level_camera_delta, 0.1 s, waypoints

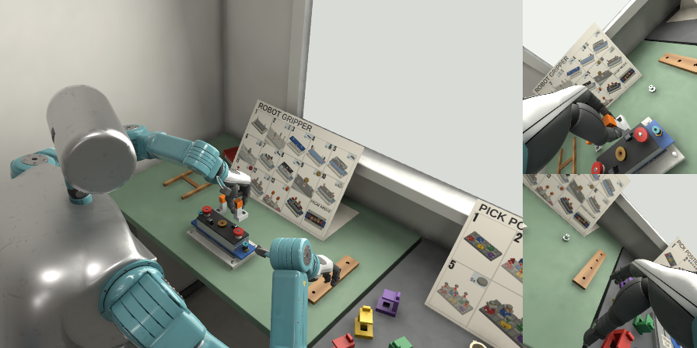R 144 862 771, 0 100 0, 74 0 67, 96, tips 15 -12 123, 21 106 124, 4 106 125. L -41 816 1025, 0 100 0, -69 0 -72, 5, tips 15 -32 125, 15 -61 126, 7 -44 66. Base. Camera 970, 2 57 82, 100 -3 0

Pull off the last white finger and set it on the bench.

R500501501500500500500 L541514505500501500495t501491498i501508498m500500497 B500500500
